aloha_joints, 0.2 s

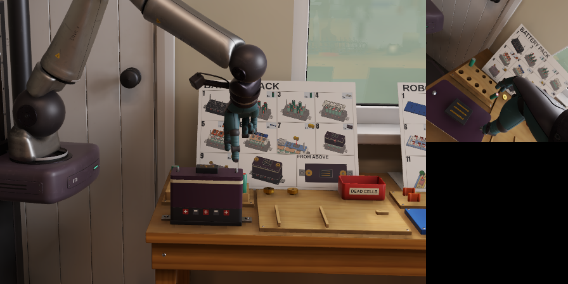R joints 3 30 -4 89 37 78 -125, 497 63 139, 1 0 -100, -27 96 0, 88, tips 15 -4 124, 24 99 125, 6 98 125, -10 40 66, -21 39 59. Torso joints 572. Base. Camera 734 -1326 475, -20 96 -22, 98 20 1
[0.046, 0.531, -0.062, 1.558, 0.645, 1.370, -2.186, 0.91, 0.015, -0.004, 0.124, 0.024, 0.099, 0.125, 0.006, 0.098, 0.125, -0.010, 0.040, 0.066, -0.021, 0.039, 0.059, 0.572, 0.000, 0.000, 0.000]

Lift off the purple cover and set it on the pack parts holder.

[0.126, 0.447, -0.096, 1.688, 0.647, 1.355, -2.243, 0.91, 0.015, -0.005, 0.124, 0.024, 0.098, 0.126, 0.006, 0.099, 0.125, -0.010, 0.041, 0.067, -0.021, 0.039, 0.059, 0.572, 0.000, 0.000, 0.000]
